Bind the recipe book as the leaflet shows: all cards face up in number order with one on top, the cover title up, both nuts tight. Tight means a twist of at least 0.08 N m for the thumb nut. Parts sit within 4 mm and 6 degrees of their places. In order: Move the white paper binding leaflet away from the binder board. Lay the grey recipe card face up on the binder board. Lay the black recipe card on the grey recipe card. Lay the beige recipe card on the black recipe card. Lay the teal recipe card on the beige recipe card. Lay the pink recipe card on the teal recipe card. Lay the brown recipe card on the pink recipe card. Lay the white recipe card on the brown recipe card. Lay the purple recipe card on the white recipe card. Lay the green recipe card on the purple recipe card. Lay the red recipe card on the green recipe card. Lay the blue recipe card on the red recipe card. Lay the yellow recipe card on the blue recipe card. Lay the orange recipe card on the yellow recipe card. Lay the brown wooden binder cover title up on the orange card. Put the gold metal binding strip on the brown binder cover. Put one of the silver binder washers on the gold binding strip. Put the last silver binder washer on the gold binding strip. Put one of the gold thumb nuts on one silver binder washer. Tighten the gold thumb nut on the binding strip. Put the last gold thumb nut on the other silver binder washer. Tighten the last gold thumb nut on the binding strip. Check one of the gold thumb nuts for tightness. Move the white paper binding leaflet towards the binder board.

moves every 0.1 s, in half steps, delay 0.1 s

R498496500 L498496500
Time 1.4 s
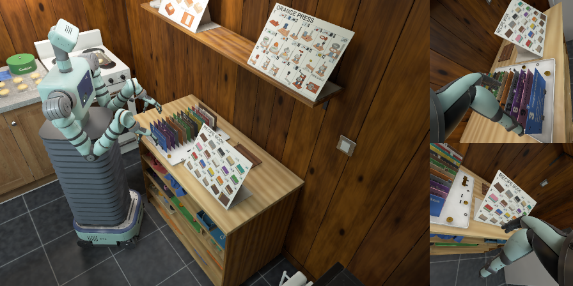C540 R420781578500600500600500500081t513490603i518589604m503589605e347789563 L414784654500600500400500500081t513510603i518411604m503411605e341790672

Re507498469
Re518492420
Re527478389
Re534464378
Re538446377
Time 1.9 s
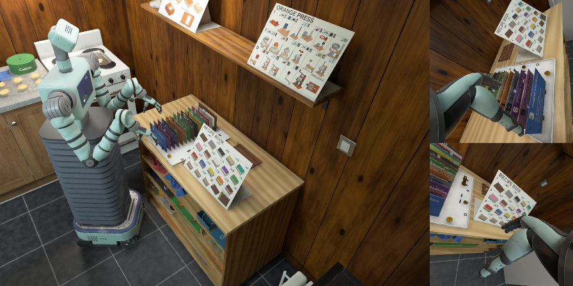C540 R420781578500600499600500500081t513490603i518589604m503589605e351786548 L414784654500600500400500500081t513510603i518411604m503411605e341790672

Re543430383 L498498502
R498496502e545416391
Re547404404
R498496502e545394418
Re544388434
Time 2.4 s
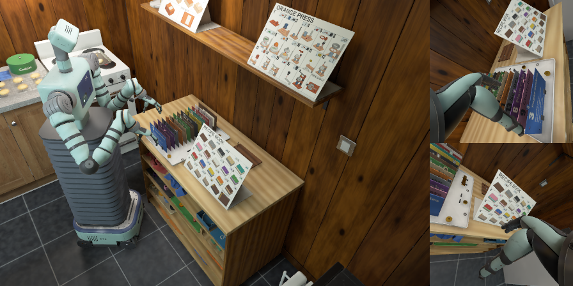C540 R420781578500600499600500500081t513490603i518589604m503589605e363767519 L414784654500600500400500500081t513510603i518411604m503411605e341790672

Re543386448
Re539386462
Re536390477
R498494500e529402488
Re515446495
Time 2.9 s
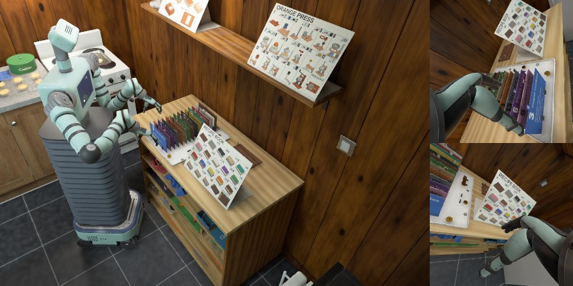C540 R420781578501600500600499500081t513490603i518589604m503590605e374737507 L414784654500600500400500500081t513510603i518411604m503411605e341790672

hold
hold
hold
hold
Le509498533
Le527496580
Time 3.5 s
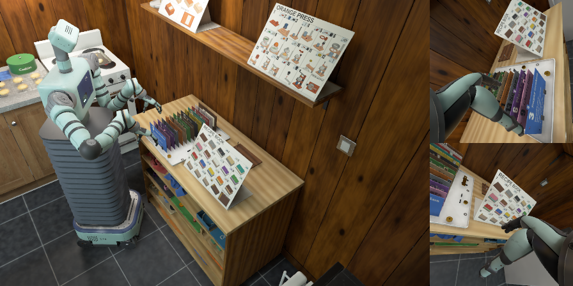C540 R420781578500600500600500500081t513490603i518589604m503589605e376730506 L414784654500600500400500500081t513510603i518411604m503411605e341790671

Le543486608
Le551474616
Le557458618
Le562440615
L498496500e567422610
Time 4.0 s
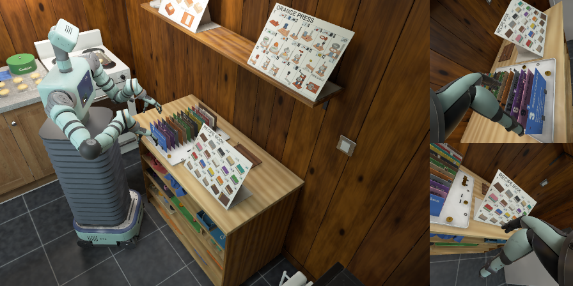C540 R420781578500600500600500500081t513490603i518589604m503589605e376730506 L414784654500600501400500500081t513510603i518411604m503410605e352784699

Le571404602
Le570390588
Le566382570
Le562378553
L496496501e558376536
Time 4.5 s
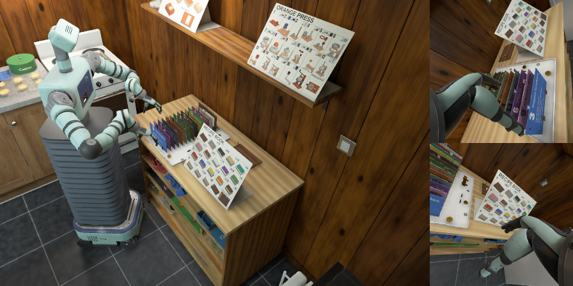C540 R420781578500600500600500500081t513490603i518589604m503589605e376730506 L414784654501600501400501500081t513510603i518411604m503410605e370758723

Le551378520
Le546380506
Le541384493
Le535392481
Le533390473
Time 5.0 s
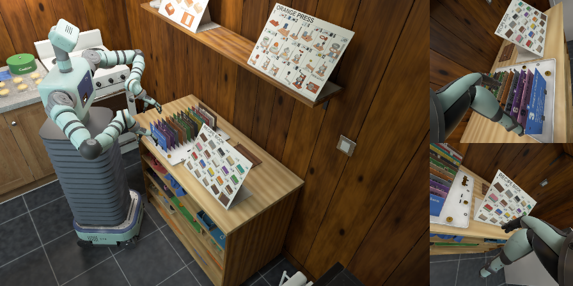C540 R420781578500600500600500500081t513490603i518589604m503589605e376730506 L414784654500600500400500500081t513510603i518411604m503410605e384726727

L500496502e522418474
Le509462490
hold
hold
hold
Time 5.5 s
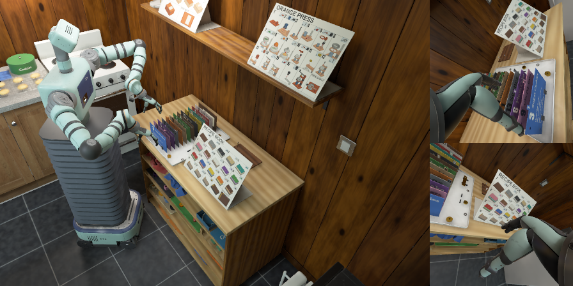C540 R420781578500600500600500500081t513490603i518589604m503589605e376730506 L414784654500600500400500500081t513510603i518411604m503410605e389710722

R504484493500500502500t500503501i500497501m500497500 L502486492t500497501i500503501m500503500
R511470480t500508501i500491501m500491500 L508474481502498498500t500492501i500509501m500509500
R523448464501502506500t500512501i500489501m500488500 L516456465505496497500t500488501i500511501m500512500
R532428450500502510500t500512500i500488500m500488500 L523440452507494497500t500488500i500512500m500512500
R540410439500500510500t500511500i500490500m500488500 L530426441507492497500t500489500i500511500m500512500
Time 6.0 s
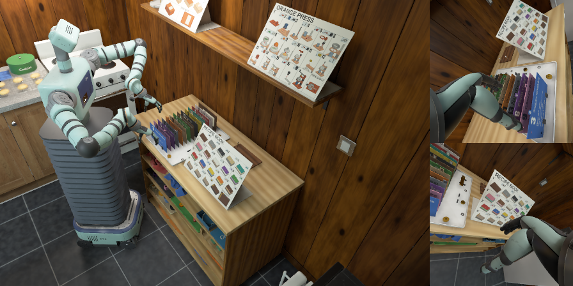C540 R423775574497600500600503500072t513497605i518581606m503582605e374724503 L416778650501600502400501499072t513503605i518419606m503418605e391706718

R546400433499500512500t500511500i500489500m500488500 L536414432509492496500t500489500i500511500m500512500
R547394431501500513500t500507500i500489500m500488500 L536410430510492494500t500486500i500511500m500512500
R547394431501500513500t500512499i500494499m500498499 L536410430510492494500t500488500i500511500m500512500
R549394431499500512500t500501500i500499500m500499500 L536410432509492496500t500489500i500512500m500512500
R549392431499502512500t500504500i500498500m500498500 L536412434507492495500t500490500i500513500m500512500
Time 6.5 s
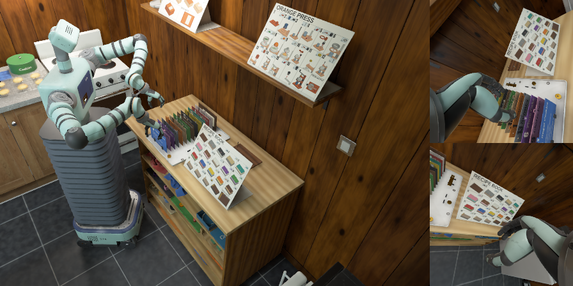C540 R435749555486599500599514500042t513511604i518565605m504566605e369707499 L426756632504599510401505491037t513486605i518436606m503436605e397690697

R548394433499502512500t501510499i500491499m500494500 L532420442507492495500t500490500i500506500m500508500
R545398436499500512500t502525494i499481496m500490498 L528432451505494495500t500496500i500506500m500505500
R542406442498500510500t500503500i500498500m500499500 L518450467503496497500t500496500m500503500
R536420451498500508500t499493501i500506501 L510468482503498497500t500498499i500503499
R524442467497500505500 L504484493t501488496i500508497m500504498
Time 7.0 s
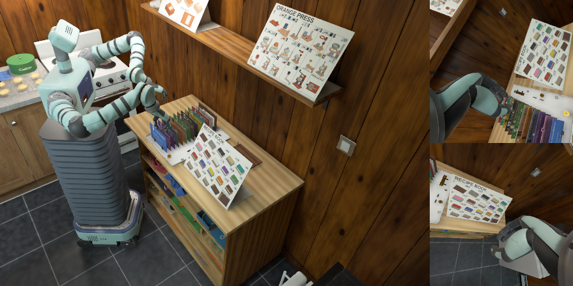C540 R448723538475597501597525500017t514527602i517554603m504560604e375696505 L435738617505598517401508485016t513475605i518447606m504447605e395679678

R513462480497502503500 Lt500497499i500502499m500501499
R506480493498502502500 Lt501492498i500506499m500503499
Lt501489496i499508497m500504498
Lt501486494i499510496m500505498
Lt499506502i500494501m500498501
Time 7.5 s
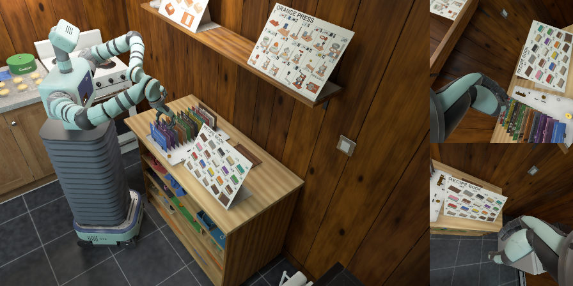C540 R453712530470595501595530499035t512516604i517563605m503563605e379692511 L436735616506598518402509485000t514466602i518455604m504452604e395679676

Li501493502
hold
R497494505 L497496505t500505502
R495492505 L496494507
R495494505 L495494505
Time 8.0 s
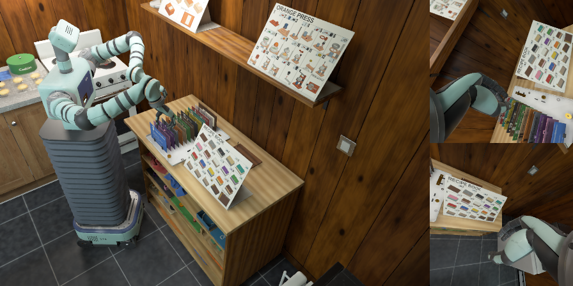C540 R453712530470596500596530499035t512515604i517563605m503563605e379692511 L436735616506598518402509485009t513471604i518449605m503450605e395679677

hold
hold
hold
B501499501
B503494508
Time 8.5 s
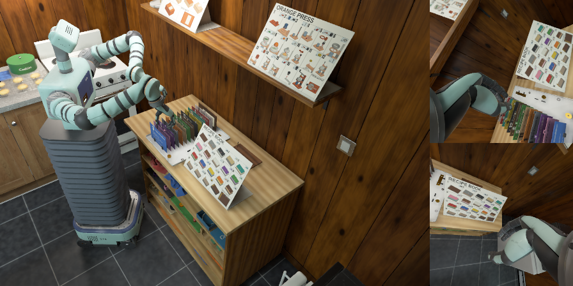C540 R453712531470596500596530499035t512515604i517563605m503563605e379692511 L436735616506598518402509485010t513472605i518449605m503450605e395678677

B507486520
B512478533
B517470545
B521463554
B525458562
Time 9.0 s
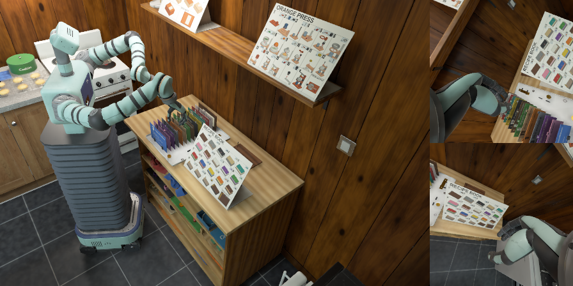C540 R468711537471596497595529510035t512515604i517563605m503563605e395692508 L441735619505598518404509473010t513472605i518449605m503450605e394679675

B527454569
B529451573
B530450575
B530451574
B529452572
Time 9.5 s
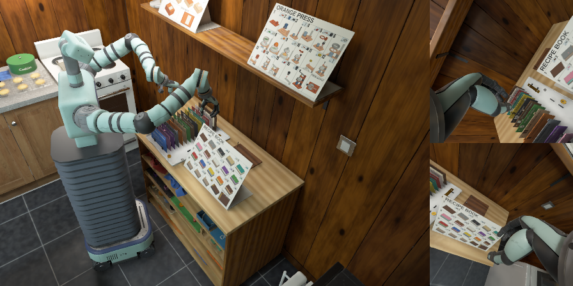C540 R504712554472596489589530536035t512515604i517563605m503563605e438692508 L455735626499598519415509448010t513472605i518449605m503450605e394679669

L496498505 B527455567
B523460559
B519466550
B515473540
B511481528
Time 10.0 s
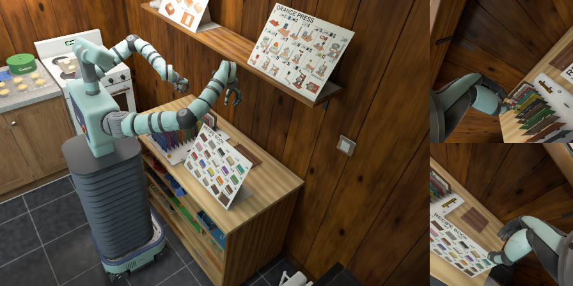C540 R529712577475595483578530555035t512515604i517563605m503563605e477692517 L465735636495598518429509430010t513472605i518449605m503450605e395678663

B506489516
hold
hold
hold
hold
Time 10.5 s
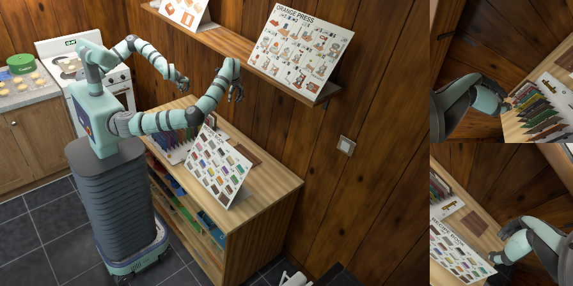C540 R532712582476596482576530558035t512515604i517563605m503563605e486692520 L466735639494598518432509427010t513472605i518449605m503450605e396678662

hold
hold
hold
hold
hold
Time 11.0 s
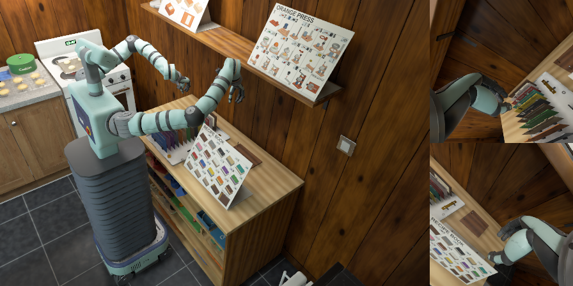C540 R532712582476595482576530558035t512515604i517563605m503563605e486692521 L466735639494598518432509427010t513472605i518449605m503450605e396678662

R493496501
R496502501 L496504501
R497514500e501518504 L498516501e502506493
R500528500e504530505 L500526500e501512489
R498538501e504542505 L499536498e502526493
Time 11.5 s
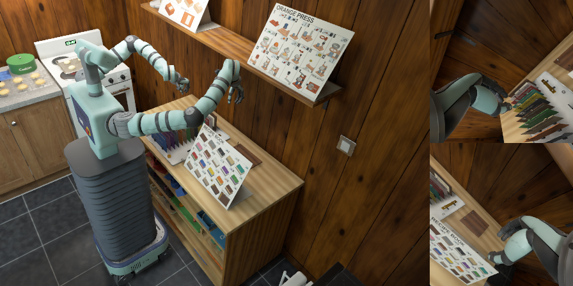C540 R532715582476595482576530558035t512515604i517563605m503563605e486694520 L466738639494598518432509427010t513472605i518449605m503450605e396679661

R497542503500500500500e506544501 L498544501e503530495
R496550501e506548498 L497550503e506534495
R496542501e506546501 L496542501e506534498
R496536501e507544502 L494536499e504534499
R497538500e507542502 L497538500498500501500e506534498
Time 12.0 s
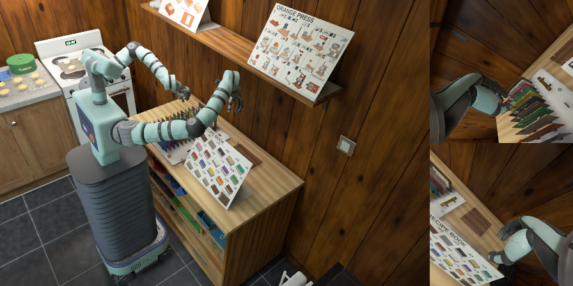C540 R532728582476595482576530558035t512515604i517563605m503563605e487706519 L466751639494598518432509427010t513472605i518449605m503450605e397687660

R497540500e507544502 L497540500e507536499
R497538500e507544502 L497540500e506536501
R497536500e507544502 L497538503e506534501
R496540501e508546501 L496540501e507536502
R496538501e508544501 L496538501e508534501
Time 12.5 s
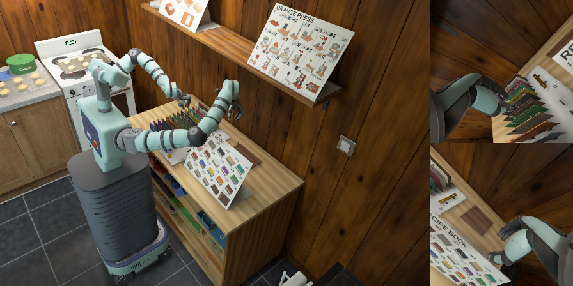C540 R532740582476595482576530558035t512515604i517563605m503563605e489718518 L466764639493598517432508427010t513472605i518449605m503450605e398696660

R494534499e508538501 L497534500e507530499
R494534499e508538501 L497534500e507530499
R494534499e508540501 L494534499e507530499
R497532500e508540501 L496534501e506528498
R497528500e508538504 L497530500e505526496
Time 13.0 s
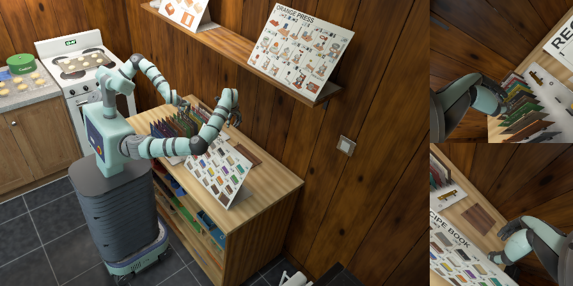C540 R532750582476595482576530558035t512515604i517563605m503563605e491729517 L466773639493598517432508427010t513472605i518449605m503450605e400704660

R494520499e508536504 L496520498502500499500e502524496
R493508498 L494508499e499510493
R493496498 L494498499e499498493
hold
hold
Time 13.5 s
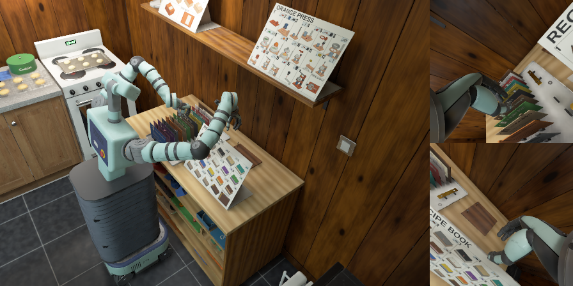C540 R532754582476596482576530558035t512515604i517563605m503563605e492736517 L466778639494598518432509427010t513472605i518449605m503450605e399707658

hold
hold
E493499
E472496
E440492
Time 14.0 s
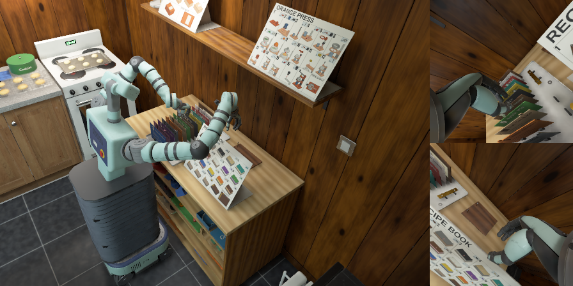C540 R532755582476595482576530558035t512515604i517563605m503563605e492736517 L466778639494598518432509427010t513472605i518449605m503450605e399707658

E407487
E383484
E375483
E383484
E409488
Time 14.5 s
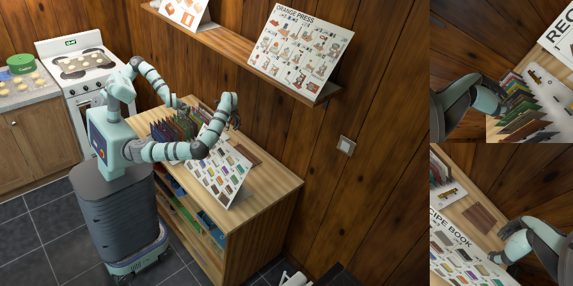C540 R532755582476595482576530558035t512515604i517563605m503563605e492736517 L466778639494598518432509427010t513472605i518449605m503450605e399707658

E444493
hold
hold
hold
hold
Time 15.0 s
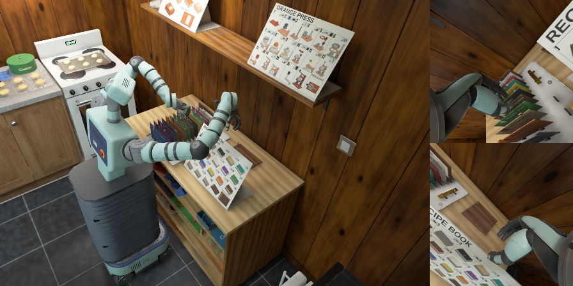C540 R532755582476595482576530558035t512515604i517563605m503563605e492736517 L466778639494598518432509427010t513472605i518449605m503450605e399707658

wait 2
R492512501
R488532501
R484552499500498500500
R480562501500496500500
R480560499
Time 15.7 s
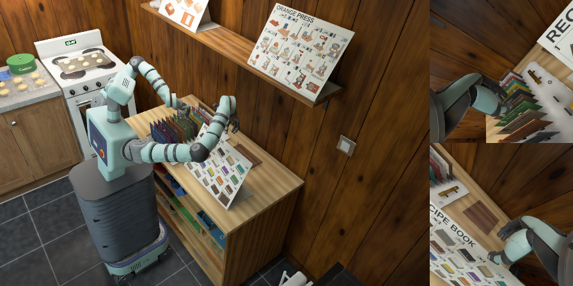C540 R530762582477595482576530558035t512515604i517563605m503563605e492738514 L466778639494598518432509427010t513472605i518449605m503450605e399707658

R482552497
R484546493
R486540493
R488530495
R490520495
